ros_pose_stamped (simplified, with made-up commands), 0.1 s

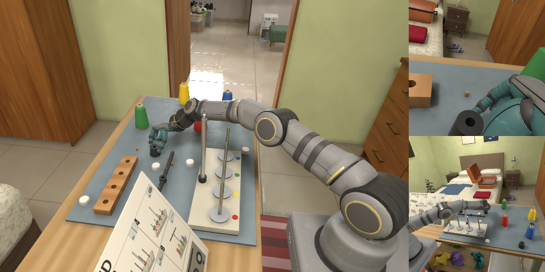R 611 -366 47, 28 38 -88, 82 -58 1, 17, tips 12 18 104, 13 59 106, 5 37 55. Base. Camera 362 376 662, 8 -80 -59, -99 -11 3
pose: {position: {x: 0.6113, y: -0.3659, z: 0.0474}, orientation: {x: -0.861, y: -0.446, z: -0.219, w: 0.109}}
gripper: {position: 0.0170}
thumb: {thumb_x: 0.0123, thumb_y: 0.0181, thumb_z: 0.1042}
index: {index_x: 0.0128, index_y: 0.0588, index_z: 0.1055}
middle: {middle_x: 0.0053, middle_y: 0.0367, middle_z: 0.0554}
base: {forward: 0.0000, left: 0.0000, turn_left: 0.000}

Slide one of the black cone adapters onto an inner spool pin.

pose: {position: {x: 0.6079, y: -0.3647, z: 0.0949}, orientation: {x: -0.857, y: -0.454, z: -0.218, w: 0.111}}
gripper: {position: 0.0025}
thumb: {thumb_x: 0.0130, thumb_y: 0.0289, thumb_z: 0.1021}
index: {index_x: 0.0140, index_y: 0.0482, index_z: 0.1032}
middle: {middle_x: 0.0053, middle_y: 0.0368, middle_z: 0.0541}
base: {forward: 0.0000, left: 0.0002, turn_left: 0.000}
